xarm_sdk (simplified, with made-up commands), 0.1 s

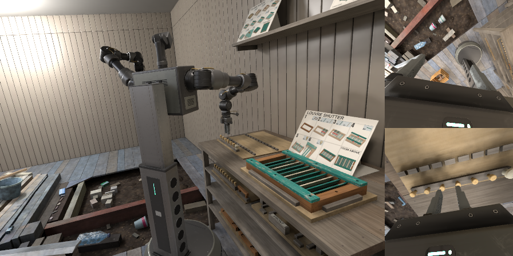R 476 -197 105, 0 0 -100, -68 -73 1, 32. L 336 494 467, 0 0 -100, 0 -100 0, 110. Base. Camera -1005 -881 560, 80 54 -24, 54 -84 -11
right.set_servo_cartesian([476.3, -197.2, 105.3, 179.7, 0.0, -42.8])
right.set_gripper_position(251)
left.set_servo_cartesian([335.6, 493.6, 466.9, -179.9, 0.1, -0.1])
left.set_gripper_position(850)
base.move(0.0, 0.0, 0.0)

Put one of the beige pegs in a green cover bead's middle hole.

right.set_servo_cartesian([485.4, -173.2, 92.1, 180.2, -0.1, -39.8])
left.set_servo_cartesian([335.3, 492.9, 467.5, -179.9, 0.0, -0.1])
base.move(-0.1, 0.0, 0.0)
